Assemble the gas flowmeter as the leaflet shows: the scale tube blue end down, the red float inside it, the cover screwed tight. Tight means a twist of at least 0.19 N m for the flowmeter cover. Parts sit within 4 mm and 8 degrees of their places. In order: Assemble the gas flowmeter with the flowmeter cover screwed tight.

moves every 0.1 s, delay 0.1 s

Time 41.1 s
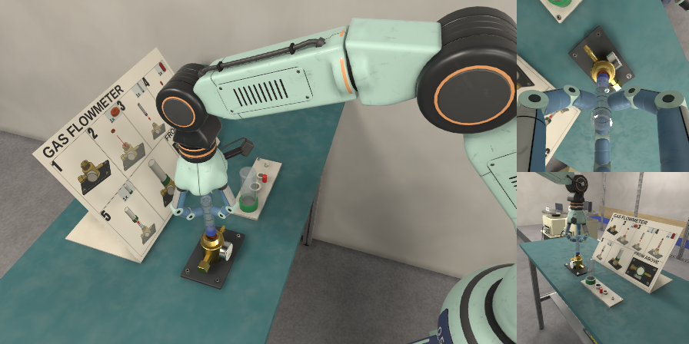C544 R476637366501600502505502400015t500483632i513507632m487507632e555549340

R500501500
R501502500
R501503500
R500504500
R500505500
R500505500
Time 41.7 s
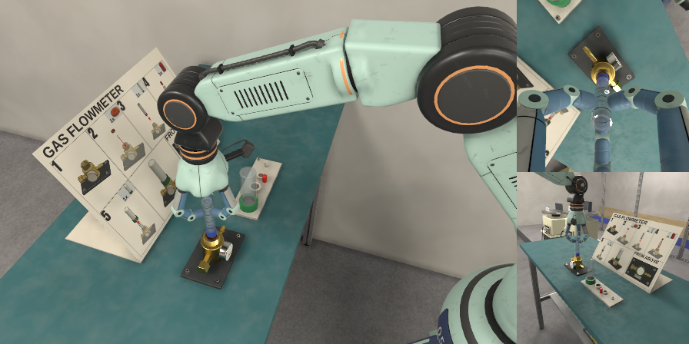C544 R476638366501600502505502400015t500483632i513507632m487507632e555550340

R500504500
R500504500
R500504500
R500504500i495496496m506498497
R500504500
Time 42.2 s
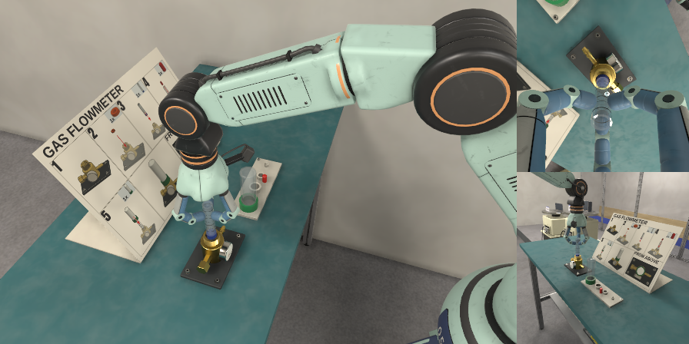C544 R476641366501600502505502400015t500483632i513507632m487507632e554550340

hold
R500501500
hold
hold
Rt500502499i497498498m503498499
Rt500500501i499500500m501500500
Rt500498500i502501500m498501500
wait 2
